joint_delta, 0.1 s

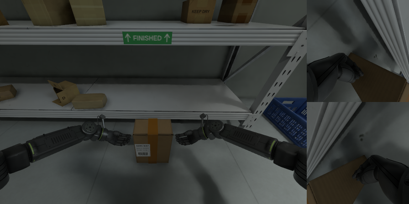R joints 65 49 -91 80 134 -40 72, 547 -127 184, -7 100 -7, 38 -4 -93, 0, tips 11 46 100, 17 37 104, 2 40 104, -10 42 102, -23 44 92. L joints 64 51 -90 82 133 -38 74, 545 131 184, -2 -100 -6, -37 -5 93, 0, tips 11 -43 101, 17 -39 104, 2 -40 104, -11 -42 102, -23 -44 92. Torso joints 33. Base. Head 0 37. Camera 139 0 718, 80 0 -60, 0 -100 0

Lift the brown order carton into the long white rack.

R441507542511491566389500t506518489i499488494m503493496r500500500l500501500 L441507541511490565388500t506479487i498515492m502507496r500499500l500500500 B500500500
